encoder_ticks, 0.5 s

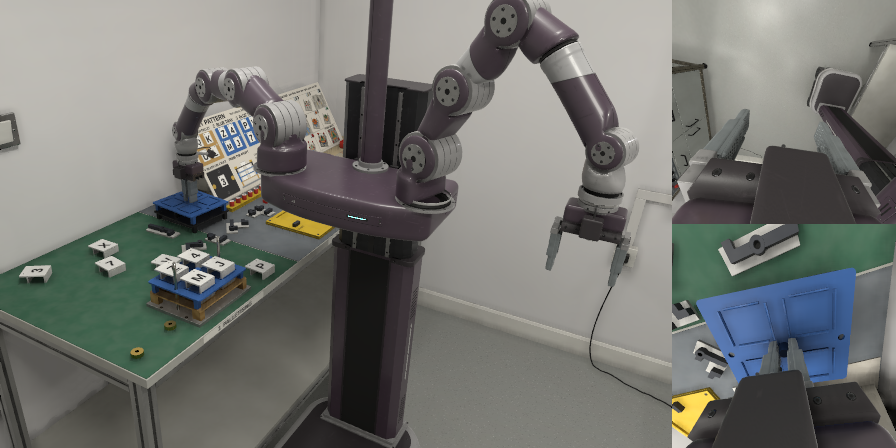R joints 112 67 19 51 0 42 -105, -131 -666 76, 0 1 -100, -11 -99 -1, 14. L joints 72 22 0 116 0 42 -72, 172 527 324, 0 0 -100, 0 -100 0, 94. Torso joints 840. Base. Camera 1167 547 817, -80 -42 -43, -48 88 4
3319,2815,2269,2631,2047,2528,850,14,2862,2297,2050,3367,2048,2527,1234,94,840,0,0,2048

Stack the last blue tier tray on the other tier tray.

3320,2747,2275,2674,2048,2546,849,0,2862,2298,2050,3367,2048,2527,1233,94,840,0,0,2048
